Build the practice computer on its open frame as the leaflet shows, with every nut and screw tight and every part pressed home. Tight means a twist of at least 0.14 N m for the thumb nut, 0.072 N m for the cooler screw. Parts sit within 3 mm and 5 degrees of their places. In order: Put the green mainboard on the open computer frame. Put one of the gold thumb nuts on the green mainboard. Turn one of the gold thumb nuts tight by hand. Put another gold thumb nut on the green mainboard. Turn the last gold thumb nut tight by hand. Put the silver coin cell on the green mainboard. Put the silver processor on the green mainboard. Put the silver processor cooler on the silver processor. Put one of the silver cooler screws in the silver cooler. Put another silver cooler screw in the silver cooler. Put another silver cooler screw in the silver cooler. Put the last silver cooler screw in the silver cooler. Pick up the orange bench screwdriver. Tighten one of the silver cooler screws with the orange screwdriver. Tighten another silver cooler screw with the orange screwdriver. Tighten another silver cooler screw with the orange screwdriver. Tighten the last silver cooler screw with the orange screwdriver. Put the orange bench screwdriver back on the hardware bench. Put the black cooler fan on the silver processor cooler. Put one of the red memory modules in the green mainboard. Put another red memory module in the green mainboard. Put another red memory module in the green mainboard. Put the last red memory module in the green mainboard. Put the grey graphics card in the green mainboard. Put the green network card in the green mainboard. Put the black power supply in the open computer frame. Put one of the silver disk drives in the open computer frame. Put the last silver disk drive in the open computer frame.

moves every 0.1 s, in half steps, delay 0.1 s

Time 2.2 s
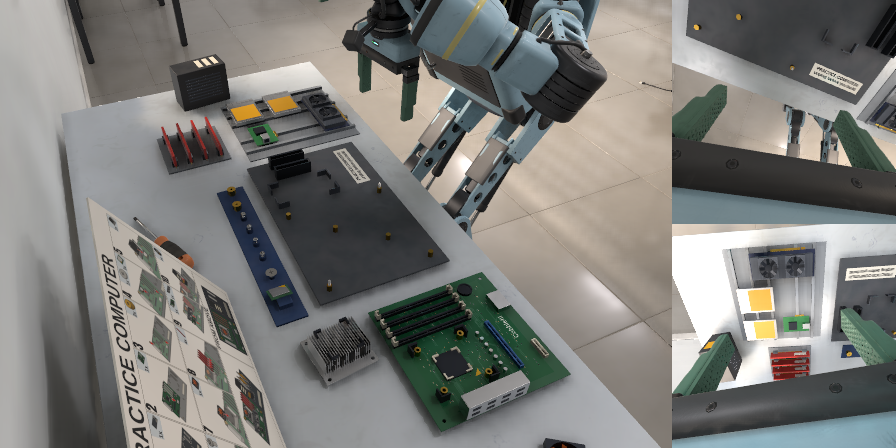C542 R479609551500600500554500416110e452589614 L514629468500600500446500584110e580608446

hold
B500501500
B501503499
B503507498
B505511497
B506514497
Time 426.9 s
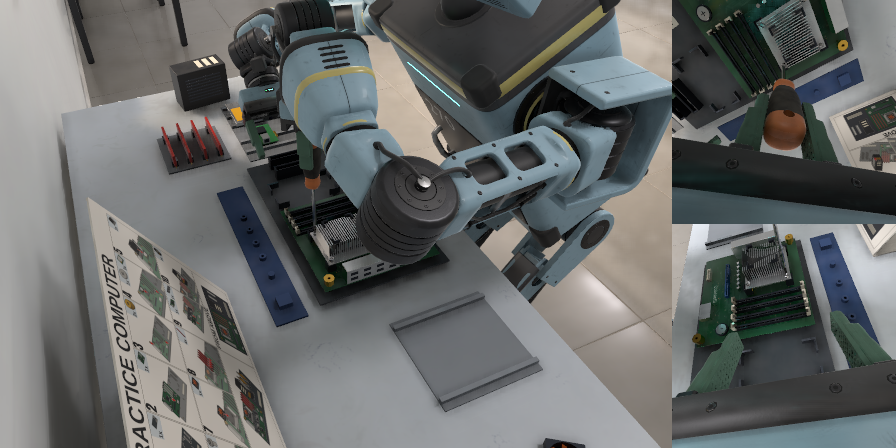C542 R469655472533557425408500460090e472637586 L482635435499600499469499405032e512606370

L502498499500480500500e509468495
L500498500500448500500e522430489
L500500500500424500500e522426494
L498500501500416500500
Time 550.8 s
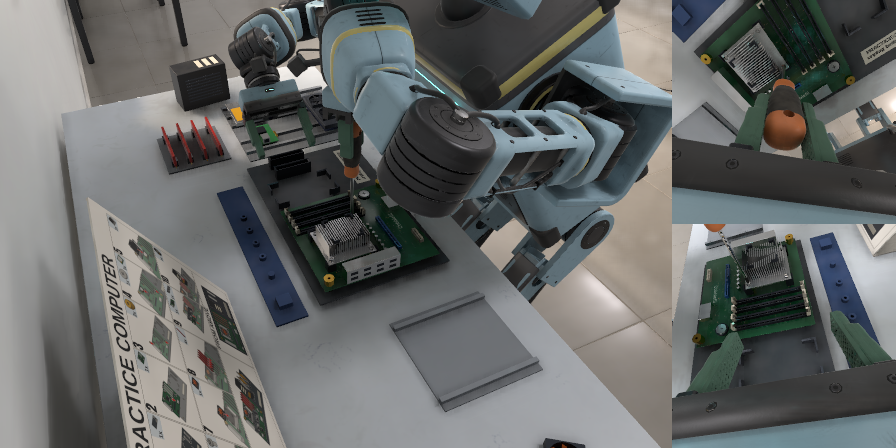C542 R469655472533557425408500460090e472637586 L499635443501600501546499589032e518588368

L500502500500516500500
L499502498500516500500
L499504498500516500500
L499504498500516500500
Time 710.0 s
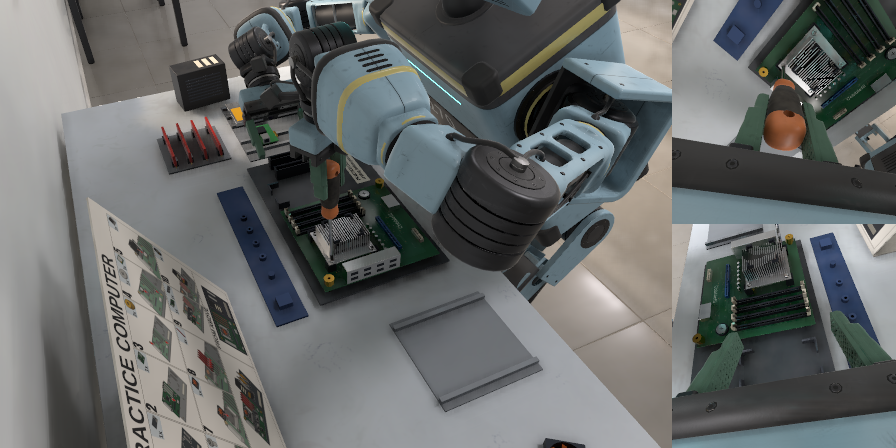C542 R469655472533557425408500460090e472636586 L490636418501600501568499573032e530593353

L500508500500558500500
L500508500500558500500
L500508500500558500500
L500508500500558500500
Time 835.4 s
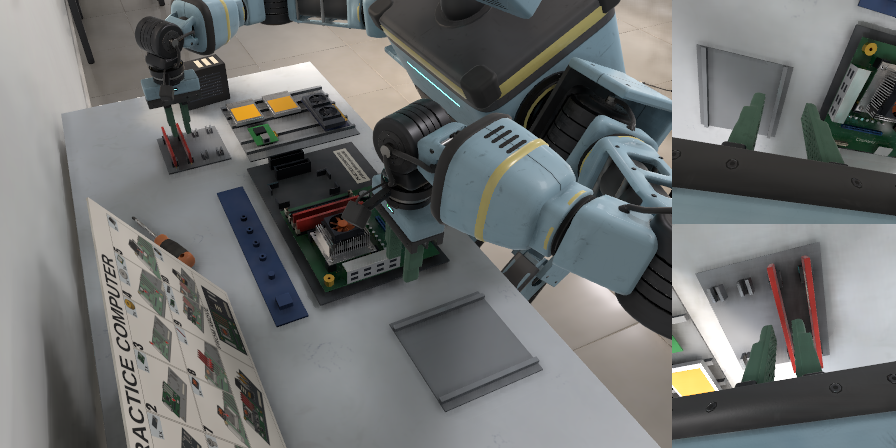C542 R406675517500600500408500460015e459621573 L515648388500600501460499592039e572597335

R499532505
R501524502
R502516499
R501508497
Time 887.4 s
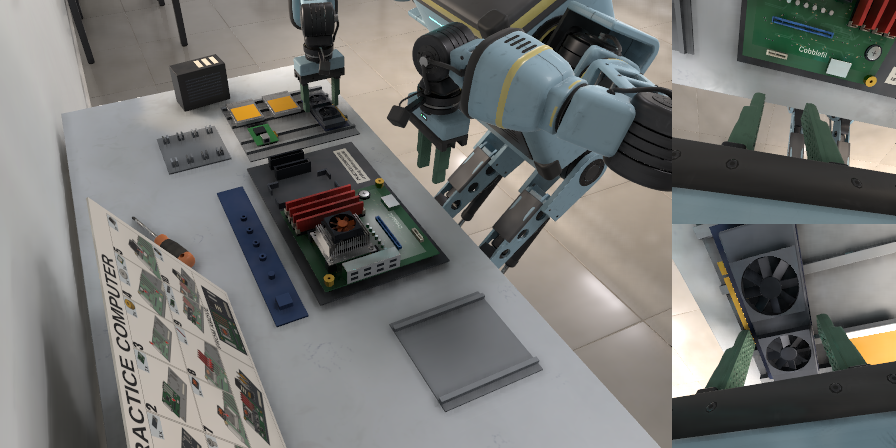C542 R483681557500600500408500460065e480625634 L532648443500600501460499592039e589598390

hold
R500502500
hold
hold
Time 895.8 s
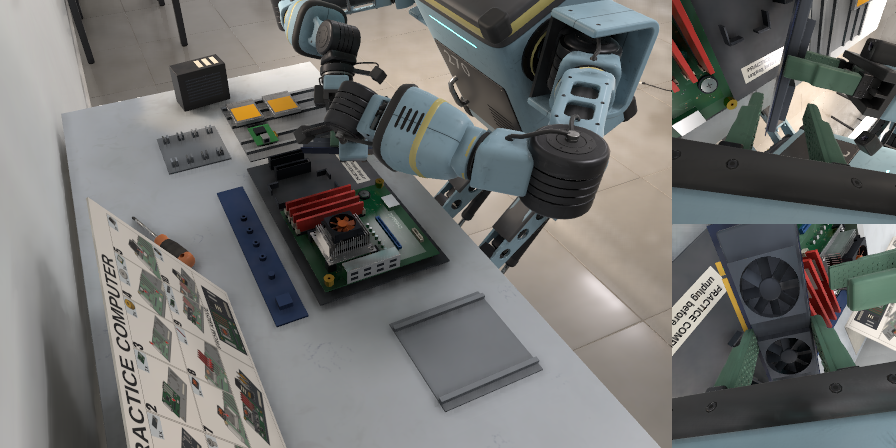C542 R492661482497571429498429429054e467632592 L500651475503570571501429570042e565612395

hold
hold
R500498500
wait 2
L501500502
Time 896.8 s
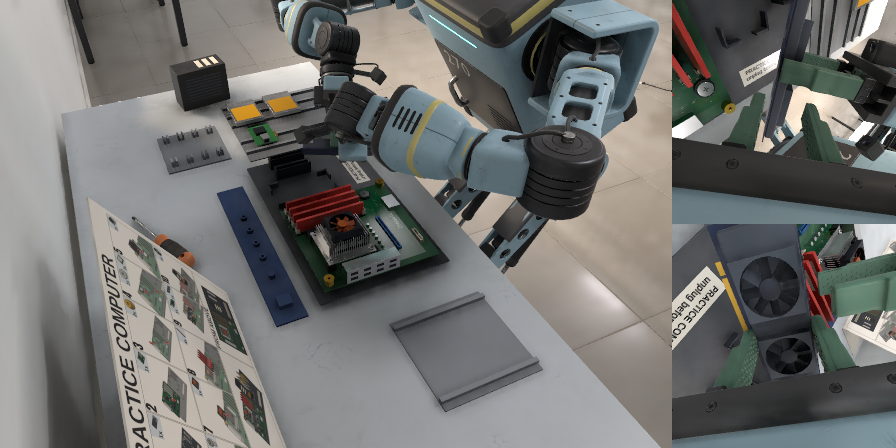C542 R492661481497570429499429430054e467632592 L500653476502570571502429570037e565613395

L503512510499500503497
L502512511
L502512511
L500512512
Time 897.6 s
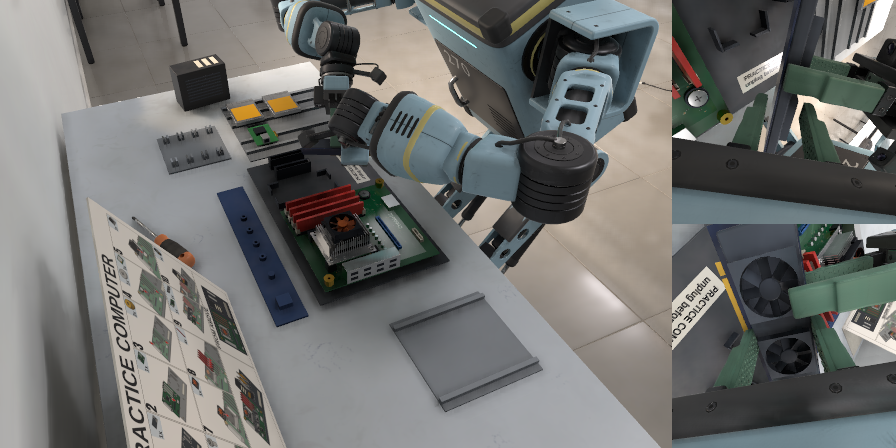C542 R492661481497570429499429430054e467632592 L501658481501571571503429571037e563615396

L500504504500500500495
hold
hold
L500498500500500500505
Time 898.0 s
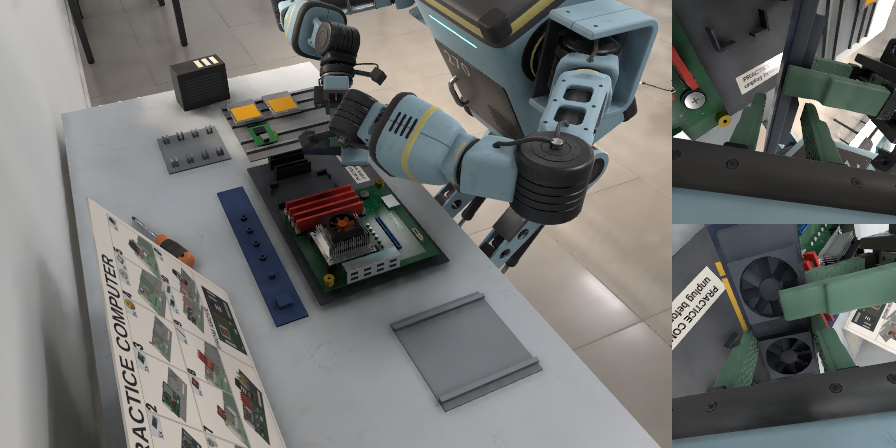C542 R492661481497570429499429430054e467632592 L501659481501571571503429571037e563616396

hold
hold
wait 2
L500500500500500500486
hold
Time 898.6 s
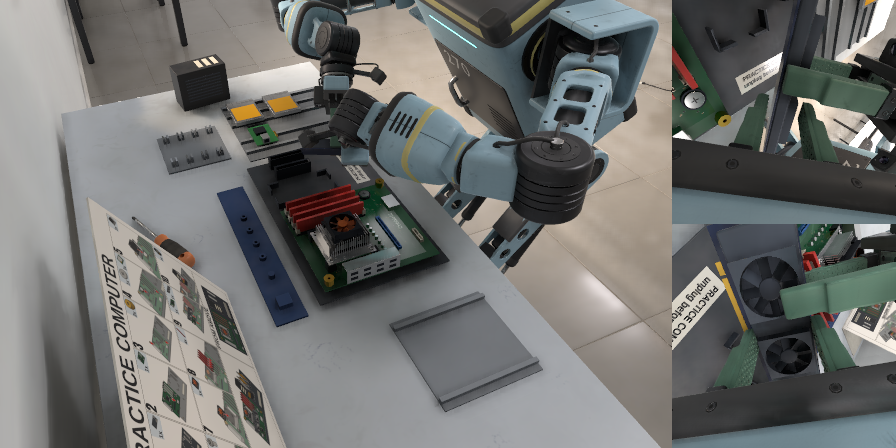C542 R492661481497570429499429430054e467632592 L501659481501571571503429571032e562615396

hold
L500500500500500500495
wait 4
L500500500500500500490
hold
hold
hold
R500500500500498500514
R500500500500498500512
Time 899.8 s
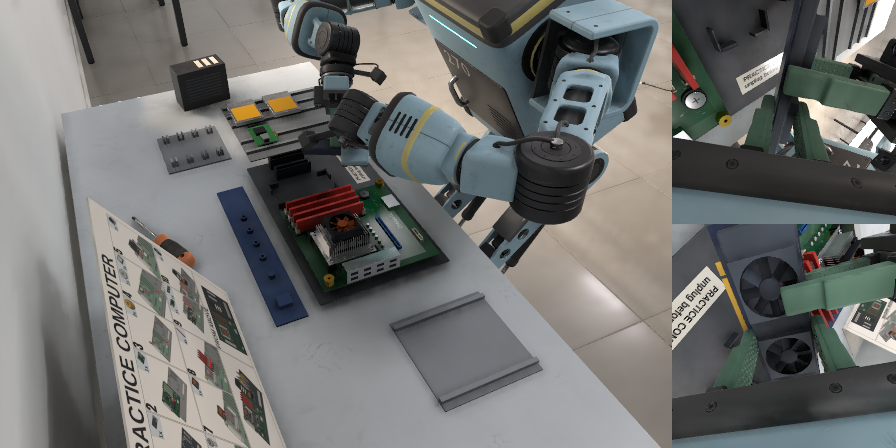C542 R492661481498570429499429430062e467632592 L501659481501571571503429571021e563616396

hold
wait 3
R501498502
R501494506500500500504
R500490512
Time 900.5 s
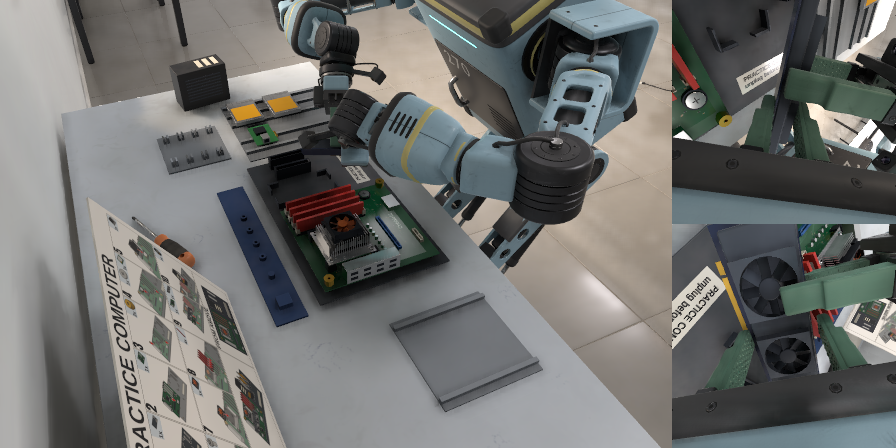C542 R492661482498570429499429430066e467632593 L501659481501571571503429571021e562616396

R499486514
R500484516
R502486515
R500488512
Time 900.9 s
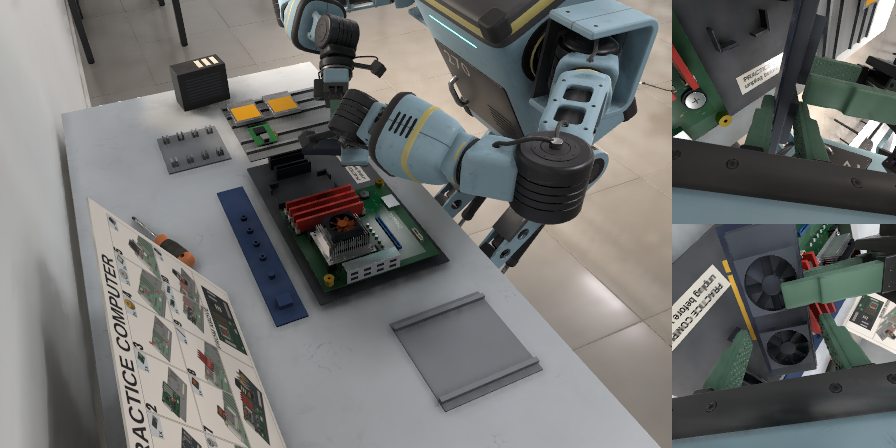C542 R492658485498570429499429430070e467630596 L501659481501571571503429571021e562616396

hold
R501496502500500500503
hold
R500500500500500500495
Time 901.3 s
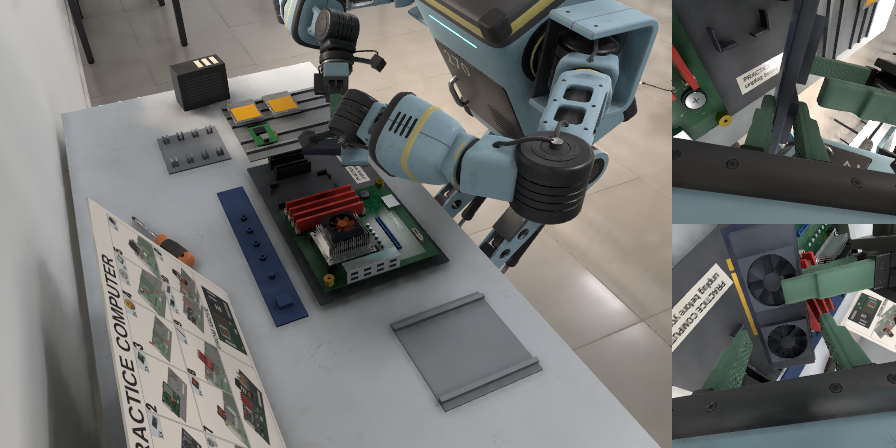C542 R492657486498570429499429430073e466629596 L501659481501571571503429571021e562616396

hold
hold
R500500500500500500505
hold
hold
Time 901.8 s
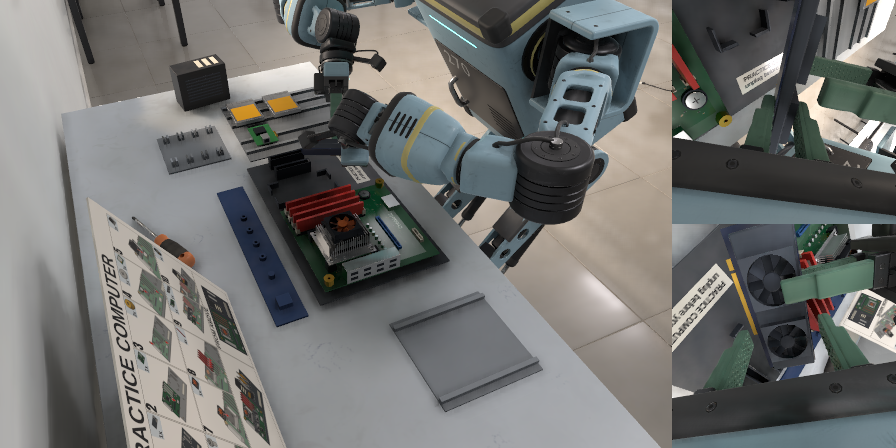C542 R492657486498570429499429430068e466629596 L501659481501571571503429571021e562616396

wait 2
R499500503 L502496499
R499498505 L502494496
R497496511 L505492492
R494496513 L507490489
R490494518 L509484483
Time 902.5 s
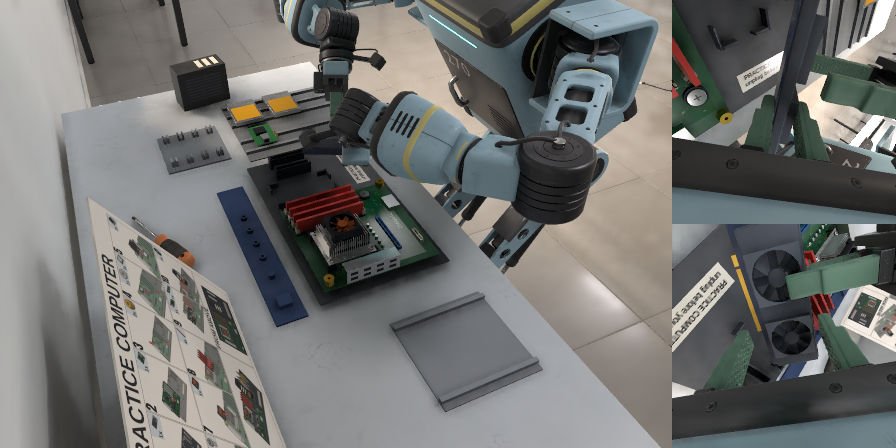C542 R492656488498570429499429430068e467629599 L502658480501571571503429571021e564615395

R488492523 L510480478
R487490529 L515478475
R486488532e504484537 L517478474
R484488535 L515478470500502500500e527488491
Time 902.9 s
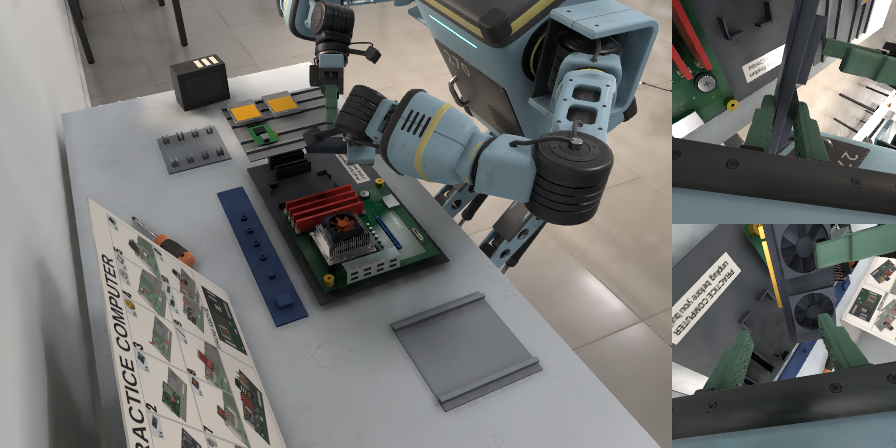C542 R489654493498570429499429430068e468627606 L504653475501571571503429571021e569614393

R483490538502502499500 L515482470497506502500
R481494535502504499500 L512488477495510503500
R480500529503506498500 L510496482493512504500
R480502521505508497500 L507496484492512507500
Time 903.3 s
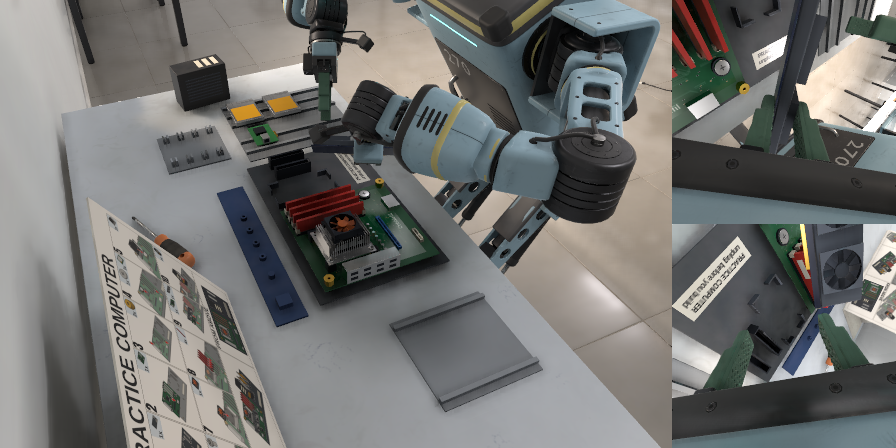C542 R485653501497571430497429429068e470624615 L507650469504573568508432572021e572612392

R483506518509510495500 L508498486490514506500
R482508516509512495500 L508500486490516506500
R482508516509514495500 L506500487490516506500
R483508515510514494500 L506500487491514505500
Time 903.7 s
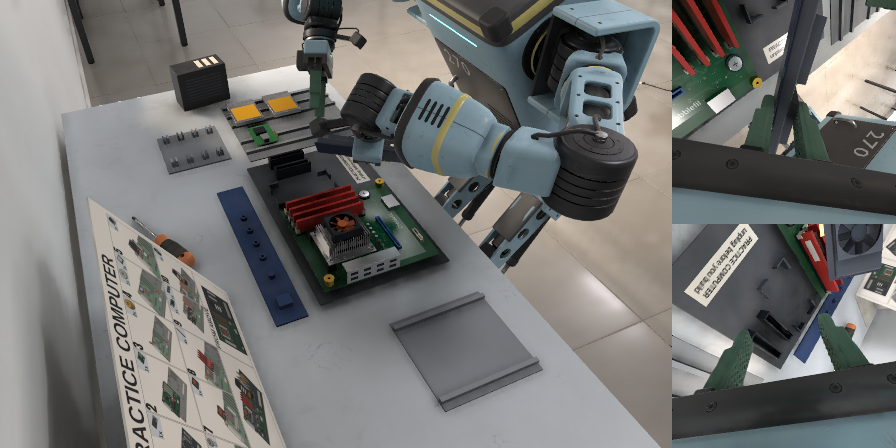C542 R481654505494575434489434426068e470623616 L509650466507578562519438576021e572610393

R482510513509514492500 L508498486491514508500
R482510513509514495500 L508498486491516508500
R482510513509514495500 L506500487491516505500
R482508513509514495500 L506500487491514505500
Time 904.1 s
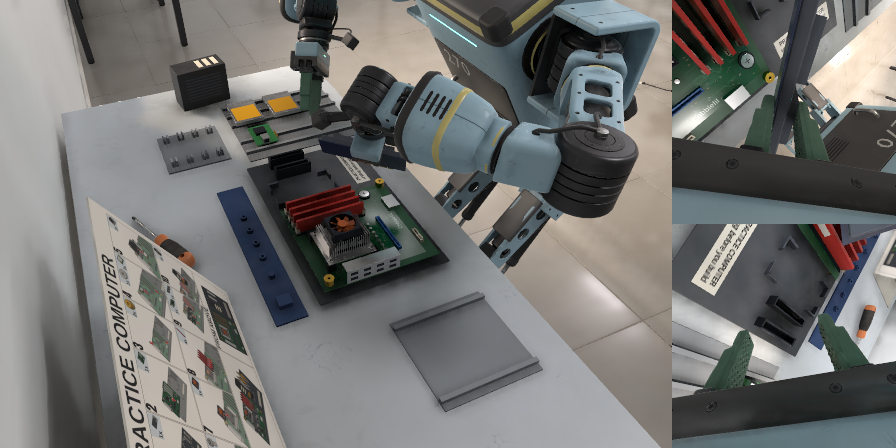C542 R477656508491580440478440423068e470623616 L511650463510582556531444577021e571609393

R482508516509514495500 L506500487490514506500
R484508517509514495500 L506498487490514506500
R484510517510514494500 L506498487490516506500
R483512515510514494500 L506500487490516506500
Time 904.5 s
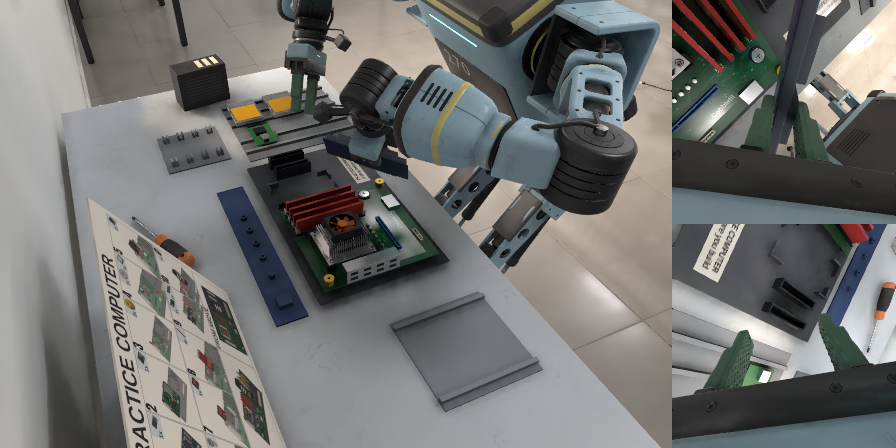C542 R474658512488584447467446423068e470622616 L512650460512587548542452577021e571608393

R483512515509512495500 L506500487490514506500e500486500
R483510515509512495500e498494501 L506500487492514507500
R482506516509514495500 L508498486491516505500
R482506516509514495500 L508498486490516506500
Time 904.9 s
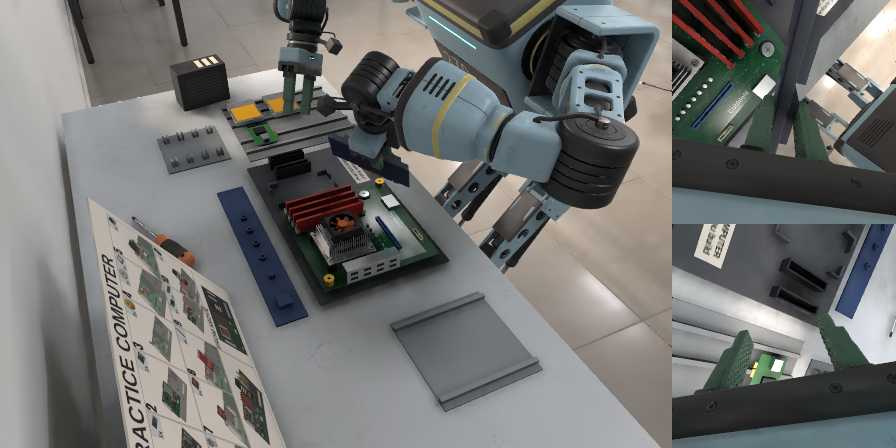C542 R470660515487588454457453423068e470621616 L513650457512591540553460574021e571606393

R484510517510514494500 L506500487490514506500
R483510515509514495500 L505498485490514506500
R482510513509514495500 L506498487491514508500
R483510515509514495500 L506498487492514507500
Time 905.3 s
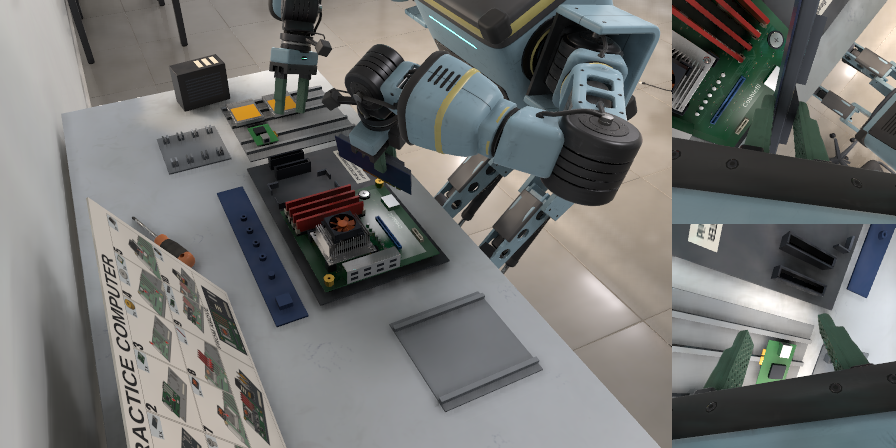C542 R466662518487591461447460425068e470621616 L514650454512594532563468571021e572605393

R483510515509514495500 L506498487491516505500
R482510513509514495500 L505498485490516506500
R482508513510514494500 L504498488490514506500
R485506514509514492500 L506498487490514506500
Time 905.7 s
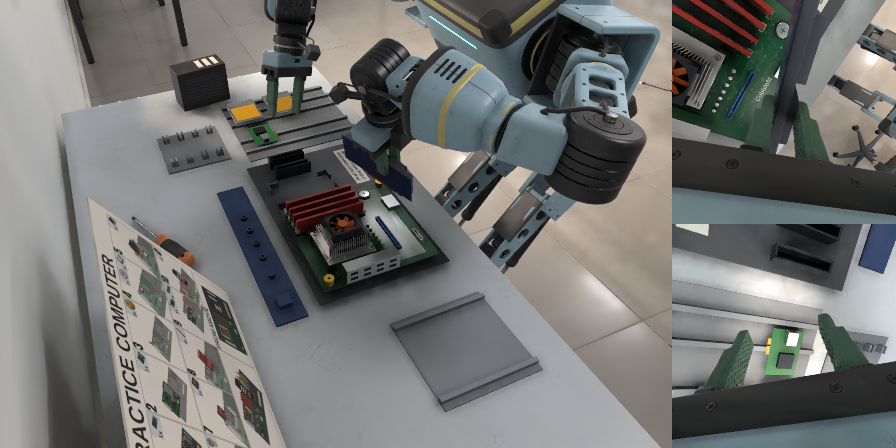C542 R462664521487594469437468429068e470621615 L516650451511597523573476565021e573604393

R485506514509514495500 L506498487490516506500
R485508514509512495500 L505498485491514505500
R483510515509514495500 L505498485491514505500
R483510515509514495500 L503498486490516506500
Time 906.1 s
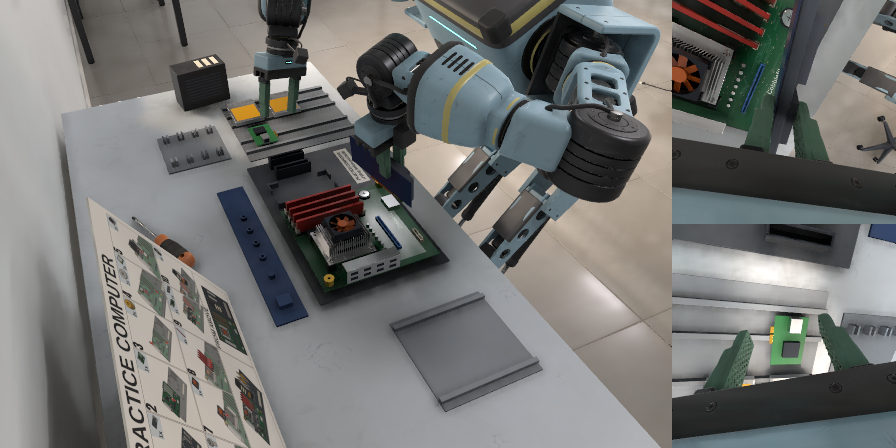C542 R459666525489597476429476434068e469620614 L517650448509598515580484558021e574604393

R483508515509514495500 L504498488490516506500
R483508515509514495500 L504498488491514508500
R485508514510514494500 L506498487492514507500
R487508513510512494500 L505500485491514505500
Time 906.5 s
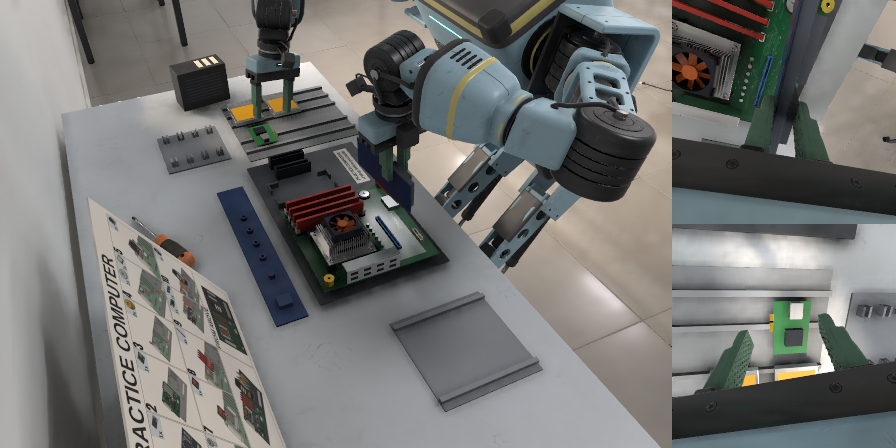C542 R455668528491598484421483441068e469620613 L518650445504600507587493549021e575603392

R485510514509512495500 L503502486491514505500
R483510515509514495500 L502510487493512504500e509496499
R484508517509514495503e499494494 L501522486495508503500
R487506513509512495500 L502530487e510510497
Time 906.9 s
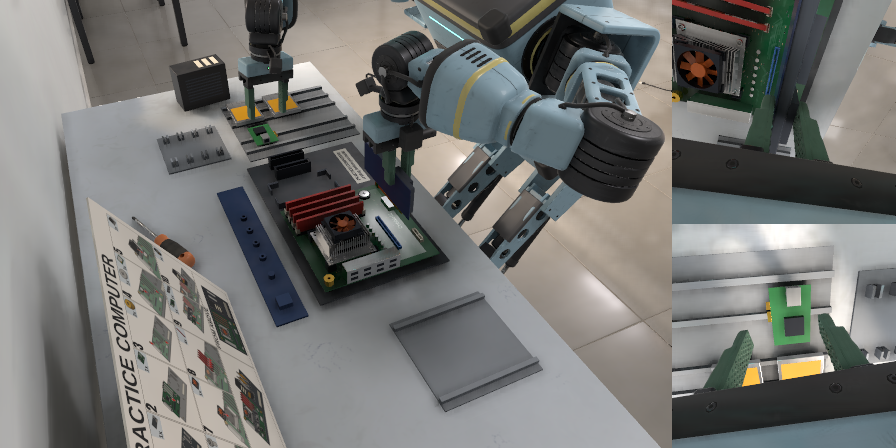C542 R452670531495599492415491448069e468621611 L519652442502600501591498540021e577603392

R485504509507512496496e498492492 L502534487
R488510512509510495500 L502538492
R487500510505510497500 L498524497
R495508510505508497500 L500524500
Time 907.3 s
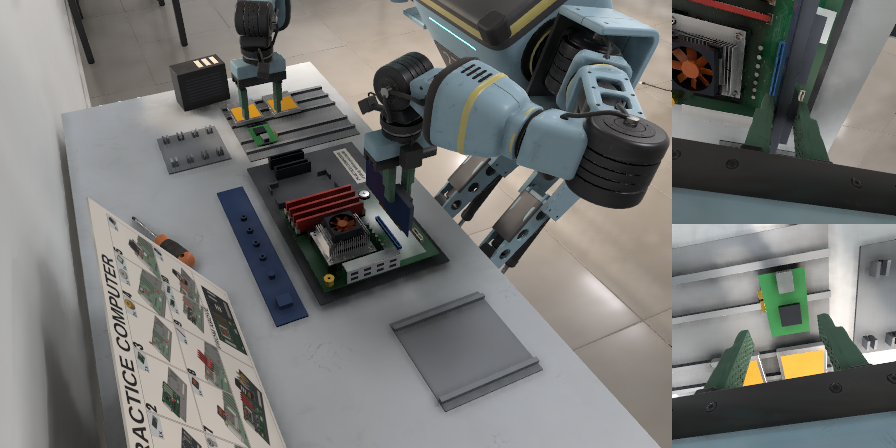C542 R449671533498600497411497455067e468620610 L519659439501600500592499540021e579606391

R495504508503506498500 L500518500
R496502505 L500514500
R495502503502502499500 L499508498
hold
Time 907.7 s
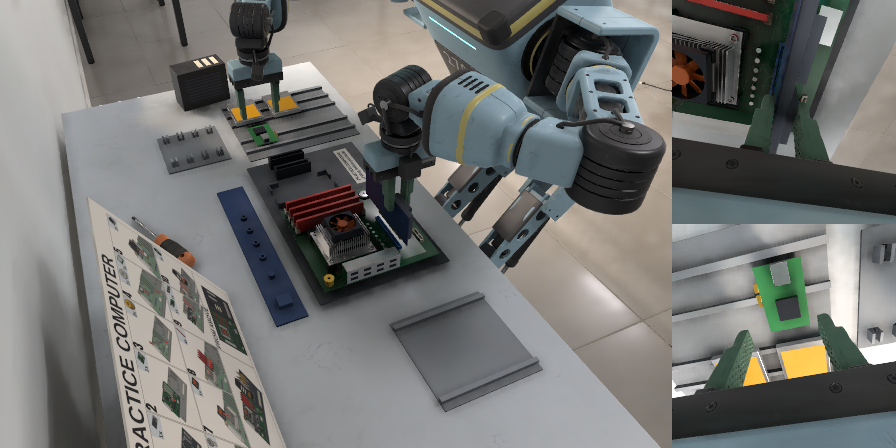C542 R448672535499600500409499459067e468620610 L519663439501600500592499540021e578608391

L500500500
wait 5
L500500500
L499502498
L499502498499500503500
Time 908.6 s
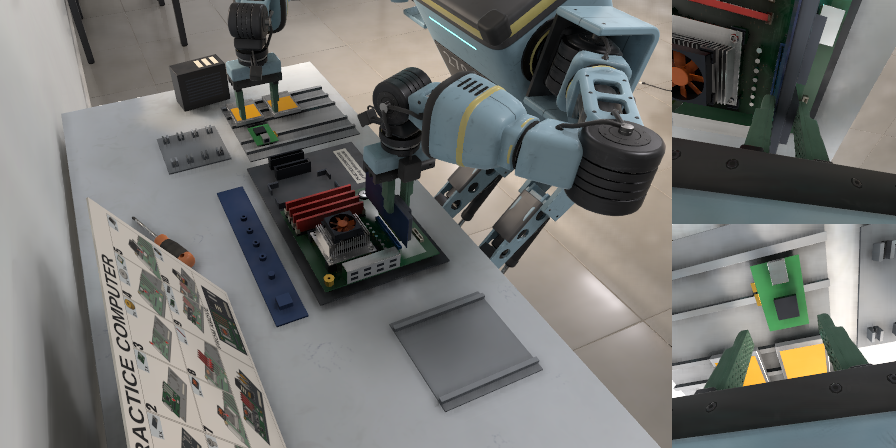C542 R448672535499600500409499459067e468620609 L519664439501600500592499540021e579608391

L499502498
L500502500
L499502498
hold
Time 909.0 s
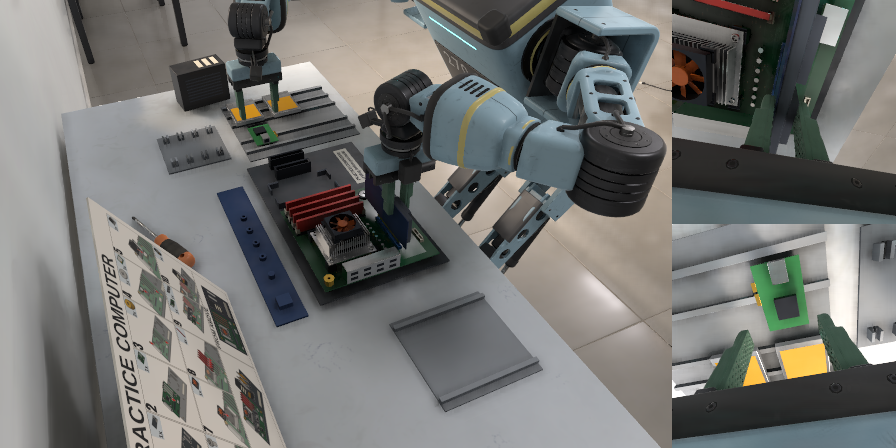C542 R448672535499600500409499459067e468620609 L518664439500600500592500540021e579608391

L500500500
hold
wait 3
L502500499500502500500
hold
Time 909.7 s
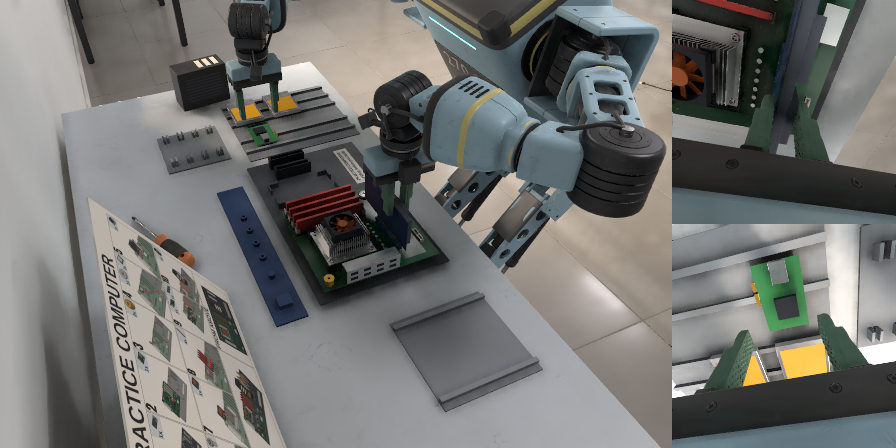C542 R448672535499600500409499459067e468620609 L518665439500600500592500539021e579608391

hold
L500500500
L500502500
L500502500
L500502500
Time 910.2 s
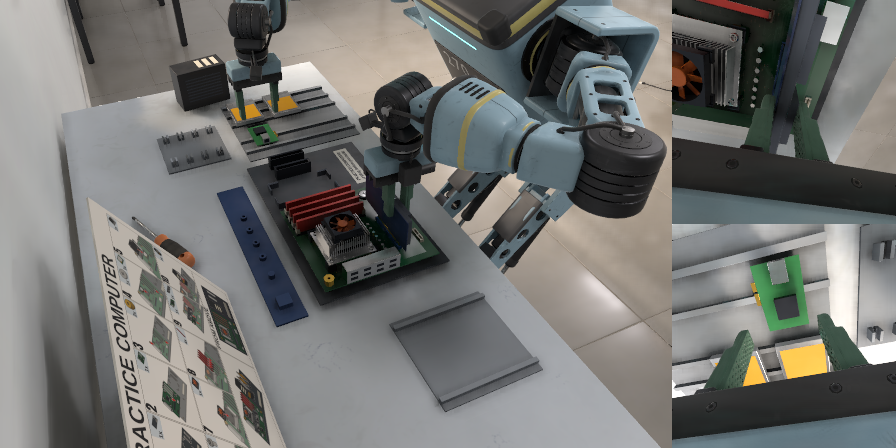C542 R448672535499600500409499459067e468620609 L519665439500600500592500539021e579609391

L500502500
L500502500
L500502500
hold
L502504499
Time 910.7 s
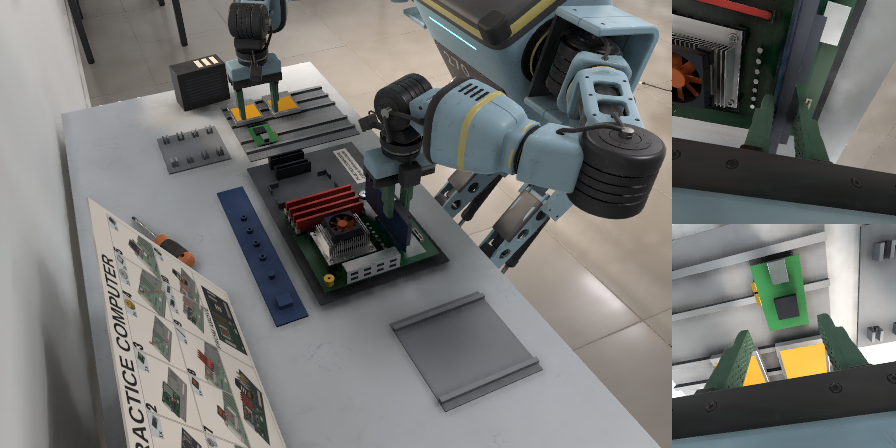C542 R448672535499600500409499459067e468620609 L518666439500600500592500539021e579609391

hold
L502504499
L501502502
hold
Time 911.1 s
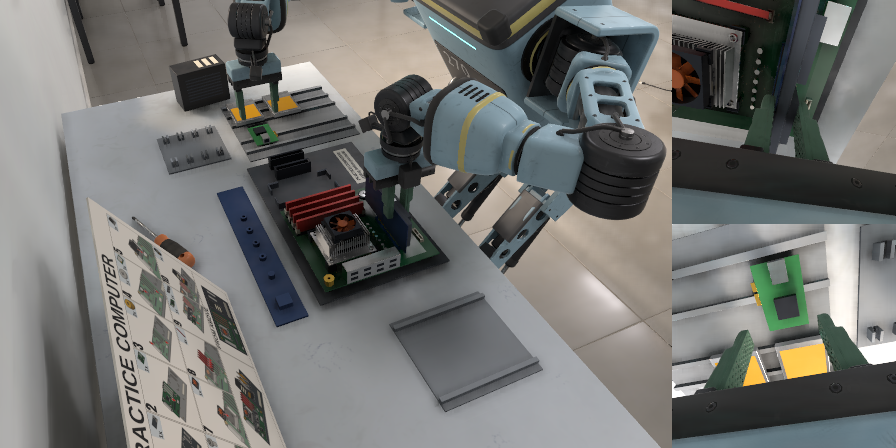C542 R448672535499600500409499459067e468620609 L518666439500600500592500539021e579609391

L503504501
L502506499
hold
L502506499
hold
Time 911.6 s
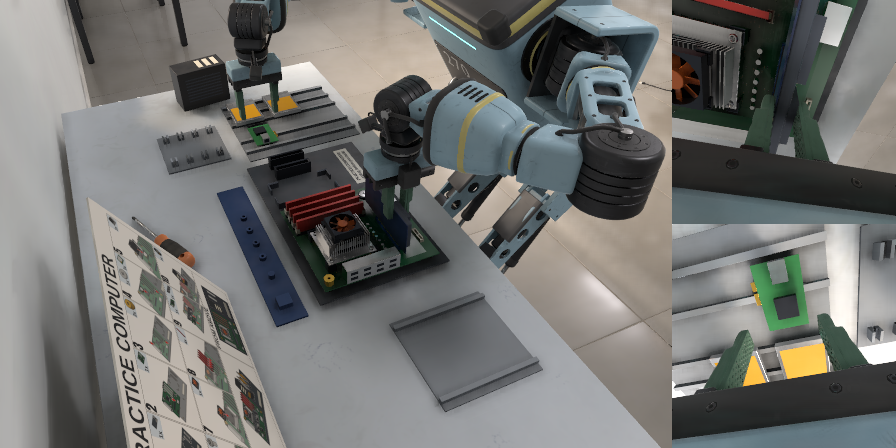C542 R448672535499600500409499459067e468620609 L518666439500600500592500539021e579609391

L503508498
hold
L500500500500500500500
L502500499
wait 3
